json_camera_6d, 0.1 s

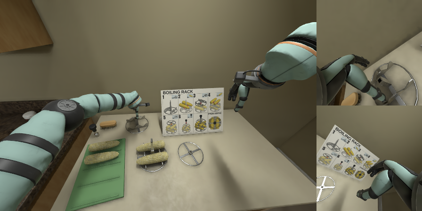R 266 -9 370, 0 80 60, 26 -58 77, 52, tips 13 7 104, 18 72 105, 3 71 105. L -152 52 724, 0 80 60, 33 57 -76, 81, tips 13 11 103, 20 -89 104, 5 -89 106. Base. Camera 1444, 0 -80 -60
{"right": {"position": [0.266, -0.009, 0.370], "rotation": [-0.965, -0.162, 0.208, 0.264, -0.579, 0.772], "gripper": 0.052, "thumb": [0.013, 0.007, 0.104], "index": [0.018, 0.072, 0.105], "middle": [0.003, 0.071, 0.105]}, "left": {"position": [-0.152, 0.052, 0.724], "rotation": [0.944, -0.195, 0.265, 0.329, 0.565, -0.756], "gripper": 0.081, "thumb": [0.013, 0.011, 0.103], "index": [0.020, -0.089, 0.104], "middle": [0.005, -0.089, 0.106]}, "base": [0.000, 0.000, 0.000]}

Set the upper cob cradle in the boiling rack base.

{"right": {"position": [0.266, -0.009, 0.370], "rotation": [-0.965, -0.162, 0.208, 0.264, -0.579, 0.772], "gripper": 0.052, "thumb": [0.013, 0.006, 0.105], "index": [0.018, 0.071, 0.105], "middle": [0.003, 0.072, 0.105]}, "left": {"position": [-0.152, 0.052, 0.724], "rotation": [0.944, -0.195, 0.265, 0.329, 0.565, -0.756], "gripper": 0.081, "thumb": [0.013, 0.010, 0.103], "index": [0.020, -0.089, 0.104], "middle": [0.005, -0.089, 0.105]}, "base": [0.000, 0.000, 0.000]}
